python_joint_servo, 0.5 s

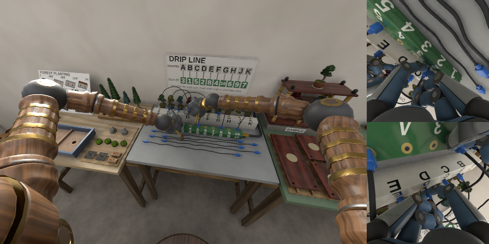R joints 22 90 -108 85 61 -30 37, 883 97 93, 54 49 -69, 45 52 72, 0, tips 0 33 124, 11 1 174, 0 -27 67, -17 3 177. L joints 43 95 -118 116 28 -57 101, 783 172 52, 72 -5 -69, -70 1 -72, 0, tips 0 -32 123, 14 0 176, 0 27 67, -14 -2 175. Torso joints 231. Base. Camera 119 14 701, 72 12 -68, 16 -99 0
right.servo_j([0.382, 1.578, -1.892, 1.485, 1.067, -0.532, 0.650])
right.gripper.move(0.000)
right.move_thumb(0.000, 0.033, 0.124)
right.move_index(0.011, 0.001, 0.174)
right.move_middle(0.000, -0.027, 0.067)
right.move_ring(-0.017, 0.003, 0.177)
left.servo_j([0.754, 1.659, -2.068, 2.016, 0.487, -0.988, 1.755])
left.gripper.move(0.000)
left.move_thumb(0.000, -0.032, 0.123)
left.move_index(0.014, 0.000, 0.176)
left.move_middle(0.000, 0.027, 0.067)
left.move_ring(-0.014, -0.002, 0.175)
torso.move(0.231)
base.move(0.000, 0.000, 0.000)

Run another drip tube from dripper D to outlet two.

right.servo_j([0.382, 1.572, -1.893, 1.483, 1.063, -0.528, 0.653])
right.move_thumb(0.000, 0.034, 0.120)
right.move_index(0.004, 0.000, 0.170)
right.move_middle(0.001, 0.008, 0.026)
right.move_ring(-0.009, 0.000, 0.173)
left.servo_j([0.750, 1.659, -2.072, 2.013, 0.486, -0.986, 1.758])
left.move_thumb(0.000, -0.034, 0.119)
left.move_index(0.005, 0.000, 0.171)
left.move_middle(0.001, -0.008, 0.026)
left.move_ring(-0.004, 0.001, 0.170)
torso.move(0.232)
